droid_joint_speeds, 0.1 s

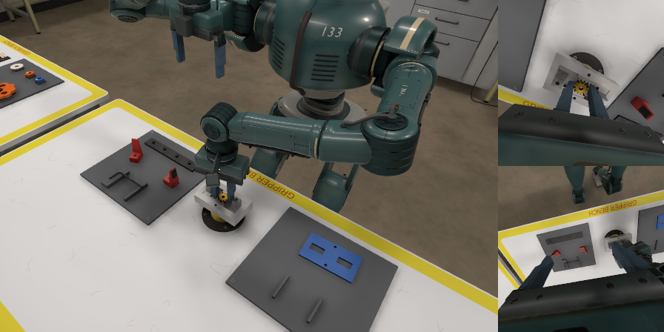R joints 100 43 -61 123 -63 115 -93, 313 -162 1109, 0 0 -100, 0 100 0, 110. L joints 90 14 -99 93 -91 81 -85, 429 -4 874, 0 0 -100, 26 -96 0, 27. Torso joints 358. Base. Camera 825 345 1459, -60 -42 -68, -59 80 3

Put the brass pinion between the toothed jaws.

[0.00, 0.00, 0.00, 0.00, 0.00, 0.00, 0.00, 0.00, 0.00, 0.00, 0.00, 0.00, 0.00, 0.00, 0.00, 0.63, 0.000, 0.000, 0.000, 0.00]
